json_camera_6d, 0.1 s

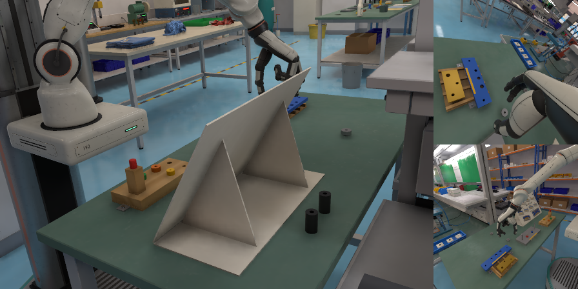R 188 -174 1316, -8 93 37, 100 6 6, 77, tips 21 24 177, 34 137 178, 9 107 178, -14 57 93, -30 55 84. Base. Camera 465, -7 -92 -37
{"arm": {"position": [0.188, -0.174, 1.316], "rotation": [-0.030, -0.372, 0.928, 0.996, 0.065, 0.058], "gripper": 0.077, "thumb": [0.021, 0.024, 0.177], "index": [0.034, 0.137, 0.178], "middle": [0.009, 0.107, 0.178], "ring": [-0.014, 0.057, 0.093], "little": [-0.030, 0.055, 0.084]}, "base": [0.000, 0.000, 0.000]}

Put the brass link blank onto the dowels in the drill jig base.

{"arm": {"position": [0.202, -0.188, 1.355], "rotation": [0.123, -0.376, 0.919, 0.990, 0.104, -0.091], "gripper": 0.070, "thumb": [0.021, 0.025, 0.177], "index": [0.034, 0.126, 0.178], "middle": [0.009, 0.106, 0.178], "ring": [-0.014, 0.058, 0.094], "little": [-0.030, 0.056, 0.084]}, "base": [0.000, 0.000, 0.000]}
